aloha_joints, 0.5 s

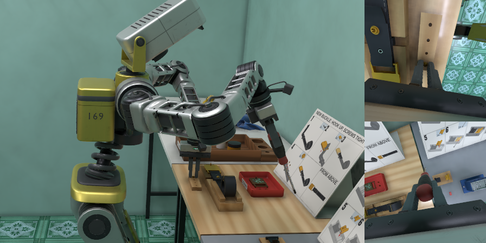R joints 105 63 -82 123 -96 92 -116, 431 -245 1096, 44 -3 -90, -8 -100 -1, 28. L joints 89 53 -121 132 -112 67 -15, 291 192 827, 0 0 -100, -99 14 0, 11. Torso joints 413. Base. Camera -74 -1634 1528, 16 95 -26, 99 -15 6
[1.562, 0.924, -2.117, 2.296, -1.962, 1.174, -0.258, 0.10, 1.832, 1.101, -1.431, 2.154, -1.675, 1.613, -2.021, 0.26, 0.413, 0.000, 0.000, 0.000]

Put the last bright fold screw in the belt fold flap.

[1.572, 0.928, -2.111, 2.304, -1.950, 1.182, -0.261, 0.07, 1.832, 1.101, -1.430, 2.155, -1.676, 1.613, -2.020, 0.17, 0.413, 0.000, 0.000, 0.000]
